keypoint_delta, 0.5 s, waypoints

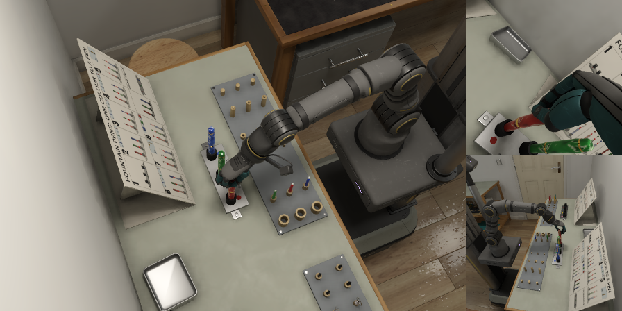R 37 1154 475, 0 100 0, -92 0 -39, 0, tips 18 40 100, 15 46 103, 3 51 105. Base. Camera 2148, 3 90 43, 100 -3 0

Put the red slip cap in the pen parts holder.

R499493502499501500499501500t498517492i502484494m500488496 B500500500
